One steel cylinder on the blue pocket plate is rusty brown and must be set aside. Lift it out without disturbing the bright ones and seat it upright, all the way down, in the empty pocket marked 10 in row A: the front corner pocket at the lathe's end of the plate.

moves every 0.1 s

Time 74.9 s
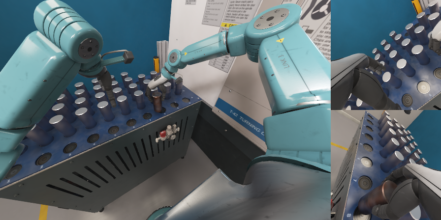C545 R490592363503600500400503502042t515518625i524575625m505575626e566515326 L452559326500600500552500415096t515512623i521394624m504394625e420550262

R531495519500500498500
R531494518
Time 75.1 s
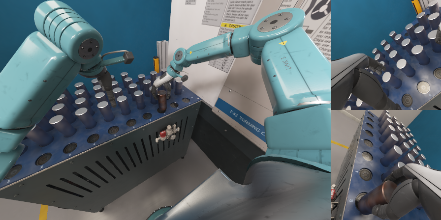C545 R497593367504600500400504502042t515518625i524575625m505575626e569517326 L452559326500600500552500415096t515512623i521394624m504394625e420550262

R531495517501500498500
R531495517501500498500
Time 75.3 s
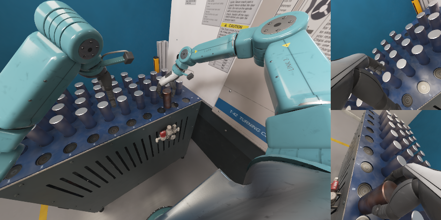C545 R505593372506600500400506502042t516518625i524575625m505575626e572518326 L452559326500600500552500415096t515512623i521394624m504394625e420550262

R531494518501500498500
R530493518500500498500
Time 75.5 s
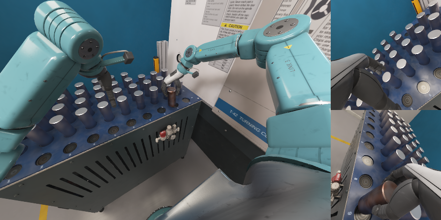C545 R512593376507600500400507502042t516518625i524575625m505575626e574519326 L452559326500600500552500415096t515512623i521394624m504394625e420550262

R530492517500500498500
R530494517501500498500
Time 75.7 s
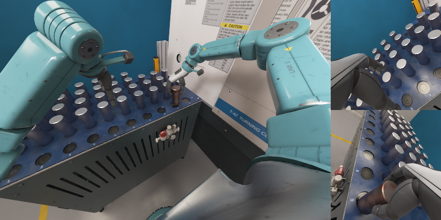C545 R519592380508600500400508502042t516518625i524575625m505575626e575521326 L452559326500600500552500415096t515512623i521394624m504394625e420550262

R530496518501500498500 L500499498
R528497517500500498500
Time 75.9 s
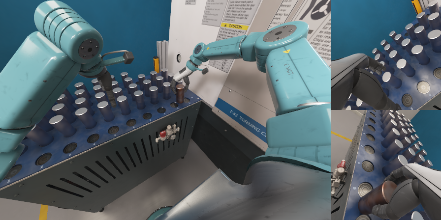C545 R525593384509600501400509502042t516518625i524575625m505575626e576522326 L452559326500600500552500415096t515512623i521394624m504394625e420550262

R525496515500500498500
R520496511501500498500
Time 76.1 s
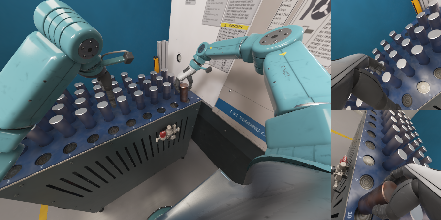C545 R530593387511599500401511502042t516518625i524575625m505575626e575524326 L452559326500600500552500415096t515512623i521394624m504394625e420550262

R515495508
R510495505
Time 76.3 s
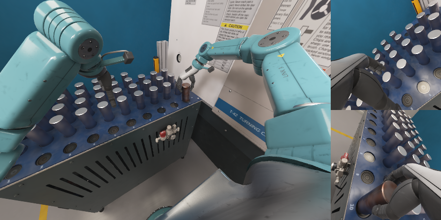C545 R533594389511599501401511502042t516518625i524575625m505575626e575525327 L452559326500600500552500415096t515512623i521394624m504394625e420550262

R505495503500500499500
hold
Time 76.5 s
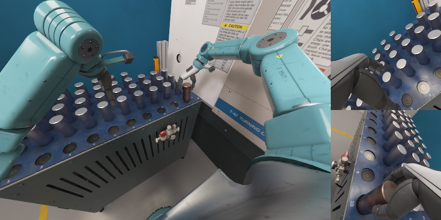C545 R534594390512599501401512502042t516518625i524575625m505575626e575526327 L452559326500600500552500415096t515512623i521394624m504394625e420550262

R500494499
hold
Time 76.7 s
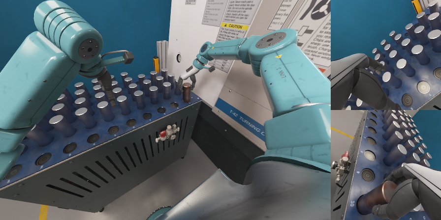C545 R534594390512599501401512502042t516518625i524575625m505575626e575526327 L452559326500600500552500415096t515512623i521394624m504394625e420550262

hold
hold
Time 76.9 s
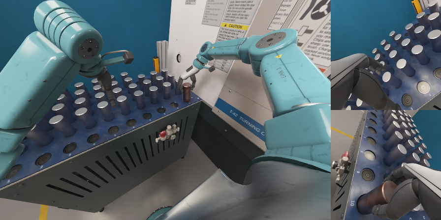C545 R534594390512599501401512502042t516518625i524575625m505575626e575526327 L452559326500600500552500415096t515512623i521394624m504394625e420550262

hold
hold
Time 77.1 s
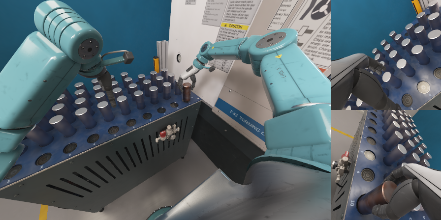C545 R534594390512599501401512502042t516518625i524575625m505575626e575526327 L452559326500600500552500415096t515512623i521394624m504394625e420550262

R499493498
hold
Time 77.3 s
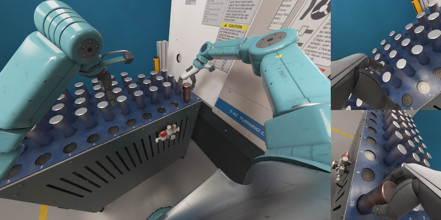C545 R534594389512599501401512502042t516518625i524575625m505575626e575526327 L452559326500600500552500415096t515512623i521394624m504394625e420550262

hold
hold
R499496498500500499500
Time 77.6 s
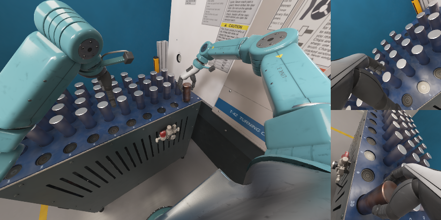C545 R534594389512599501401512502042t516518625i524575625m505575626e575526327 L452559326500600500552500415096t515512623i521394624m504394625e420550262

R499498498e502501499
R499498498501500499500
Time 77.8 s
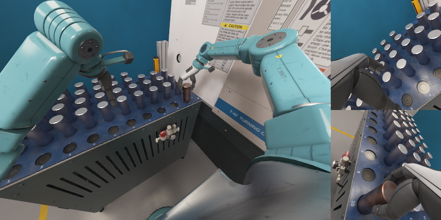C545 R534595389513599501401513502042t516518625i524575625m505575626e575527327 L452559326500600500552500415096t515512623i521394624m504394625e420550262

R500498499
R498497499
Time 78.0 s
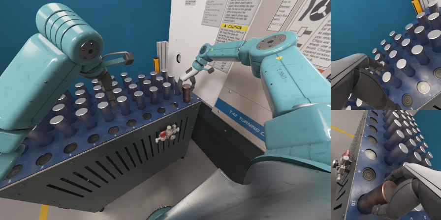C545 R534596389513599501401513502042t516518625i524575625m505575626e575527327 L452560326500600500552500415096t515512623i521394624m504394625e419550262

R496496499
hold
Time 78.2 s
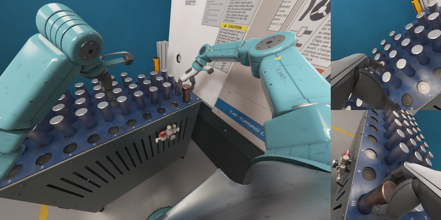C545 R534596389513599501401513502042t516518625i524575625m505575626e575528327 L452560326500600500552500415096t515512623i521394624m504394625e420550262

R498495498
R501495499500500502500
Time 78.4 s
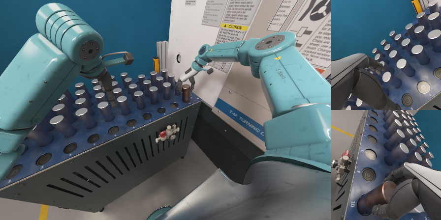C545 R533597389513599501401513502042t516518625i524575625m505575626e575528327 L452560326500600500552500415096t515512623i521394624m504394625e420550262

R503496499500500505500
R505496499500500506500
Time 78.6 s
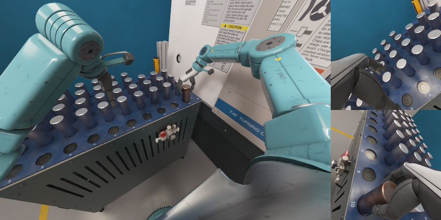C545 R534597389510600501400510502042t516518625i524575625m505575626e576529327 L452560326500600500552500415096t515512623i521394624m504394625e420550262

R506497499500500506500e507504498
R506497499500500506500e505501498 Le500500501
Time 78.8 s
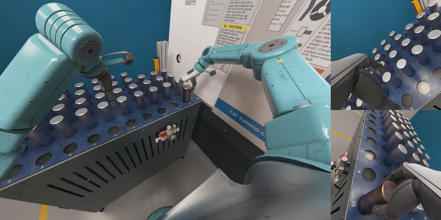C545 R535597389505600501400505502042t516518625i524575625m505575626e578530327 L452560326500600500552500415096t515512623i521394624m504394625e419550262

R504497499501500504500e504498498
R502496499501501502500e503496499
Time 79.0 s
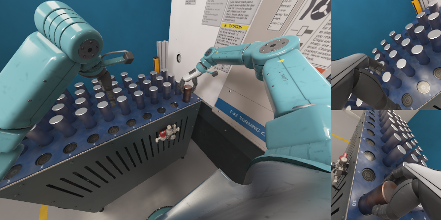C545 R536597389502600501400502502042t516518625i524575625m505575626e579529326 L452559326500600500552500415096t515512623i521394624m504394625e420550262

R501496499
R500496499500500500500
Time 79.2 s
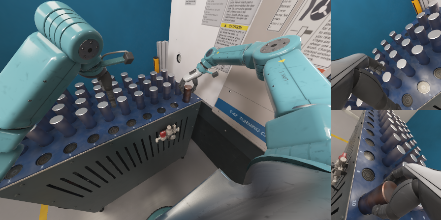C545 R536598389501600502400501503042t516518625i524575625m505575626e579529326 L452560326500600500552500415096t515512623i521394624m504394625e420550262

hold
hold
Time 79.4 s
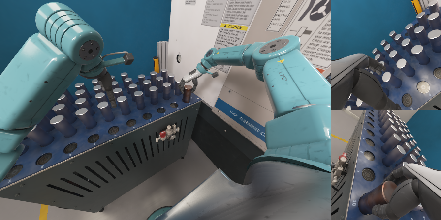C545 R536598389501600502400501502042t516518625i524575625m505575626e579529327 L452560326500600500552500415096t515512623i521394624m504394625e419550262

R500501499t501518496i499490498m500491497
Rt499500500i500500501m500500501
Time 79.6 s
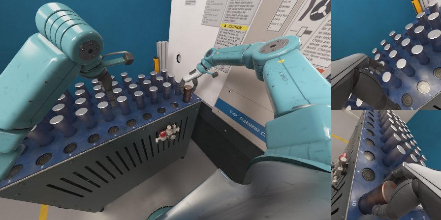C545 R536598389501600502400501502042t516518625i524575625m505575626e579530326 L452560326500600500552500415096t515512623i521394624m504394625e420550262

Rt500499500i500501500m500501500
Rt500499500i500502500m500502500
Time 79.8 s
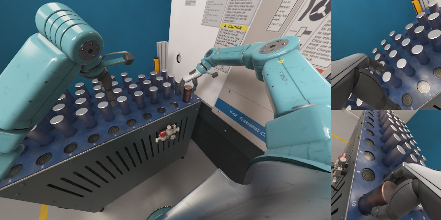C545 R536598390501600502400501502046t516515625i524576626m505576626e579530327 L452560326500600500552500415096t515512623i521394624m504394625e420550263

Rt500499500i500502500m500502500
Rt500499500i500503500m500503500
Rt500492500i500508500m500508500
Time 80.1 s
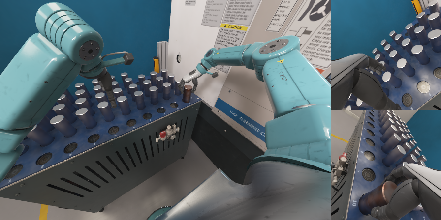C545 R536598390501600502400501502049t515514625i524579626m505578626e579530327 L452560326500600500552500415096t515512623i521394624m504394625e419550263

Rt500489499i500513499m501512499
Ri499510499
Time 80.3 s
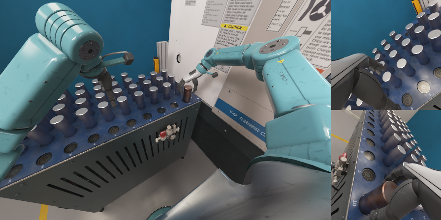C545 R536598390501600502400501502065t515507624i524587625m506586626e579530327 L452560326500600500552500415096t515512623i521394624m504394625e420550263

Rt500495500i499505500
hold
hold
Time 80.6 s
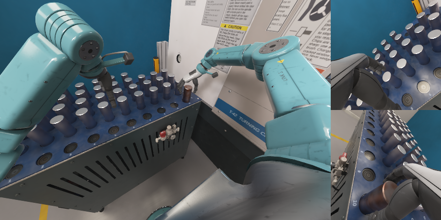C545 R536598390501600502400501502071t515504624i524590625m506590625e579530327 L452560326500600500552500415096t515512623i521394624m504394625e420550263

R500498500
R500494500
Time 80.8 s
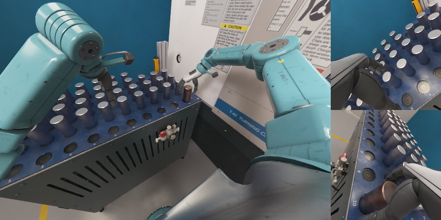C545 R536598390501600502400501502071t515504625i524589626m506590625e579529327 L452560326500600500552500415096t515512623i521394624m504394625e420550263

R500487499
R500478500
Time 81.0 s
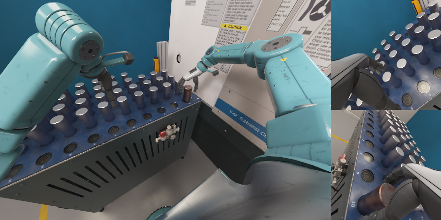C545 R536594389501600502400501502071t515504625i524589626m506590625e579528326 L452560326500600500552500415096t515512623i521394624m504394625e420550263

R500469500
R500463500
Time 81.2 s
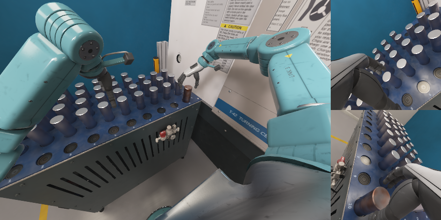C545 R536587389501600502400501502071t515504625i524589626m506590625e580525326 L452560326500600500552500415096t515512623i521394624m504394625e420550263

R500462499
R501465500
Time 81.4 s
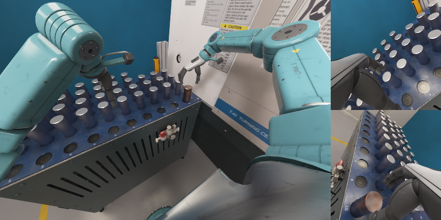C545 R536579389501600502400501502071t515504625i524589626m506590625e580522325 L452560326500600500552500415096t515512623i521394624m504394625e420550263

R501470501
R500477501
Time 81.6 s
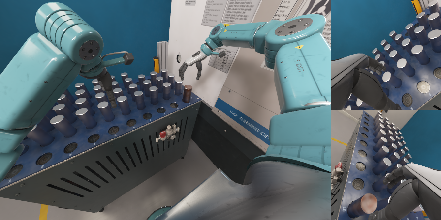C545 R536574390501600502400501502071t515504625i524589626m506590625e579519324 L452560326500600500552500415096t515512623i521394624m504394625e420550263

R500485500
hold
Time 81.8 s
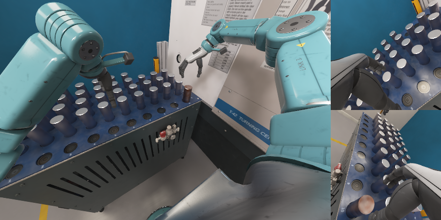C545 R536571389501600502400501502071t515504625i524589626m506590625e579518324 L452560326500600500552500415096t515512623i521394624m504394625e420550263

R500499500
hold
hold
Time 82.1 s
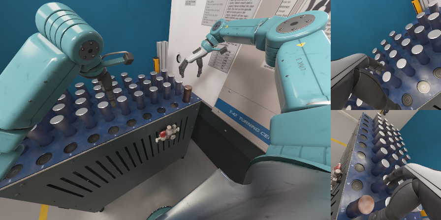C545 R536571390501600502400501502071t515504625i524589626m506590625e579518324 L452560326500600500552500415096t515512623i521394624m504394625e420550263

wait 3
R500501501
hold
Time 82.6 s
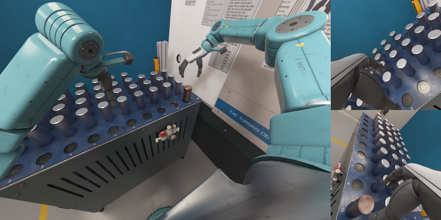C545 R536571390501600502400501502071t515504625i524589626m506590625e578518324 L452560326500600500552500415096t515512623i521394624m504394625e420550263

hold
hold
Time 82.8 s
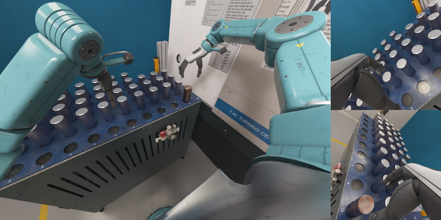C545 R536571390501600502400501502071t515504625i524589626m506590625e578518324 L452560326500600500552500415096t515512623i521394624m504394625e420550263

hold
hold
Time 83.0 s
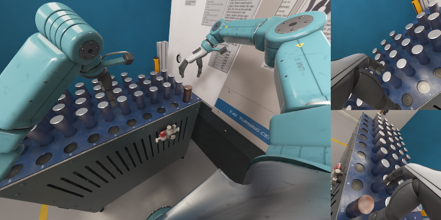C545 R536571390501600502400501502071t515504625i524589626m506590625e578518324 L452560326500600500552500415096t515512623i521394624m504394625e420550263

hold
hold
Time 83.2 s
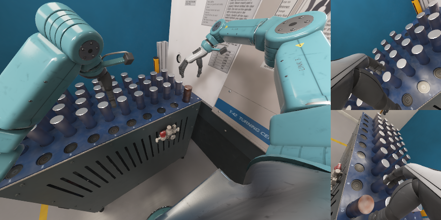C545 R536571390501600502400501502071t515504625i524589626m506590625e578518324 L452560326500600500552500415096t515512623i521394624m504394625e420550263

hold
hold
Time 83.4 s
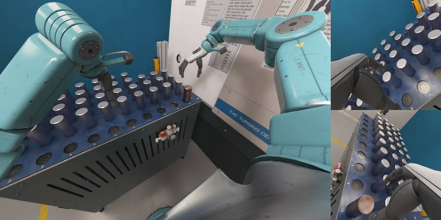C545 R536571390501600502400501502071t515504625i524589626m506590625e578518324 L452560326500600500552500415096t515512623i521394624m504394625e420550263

done
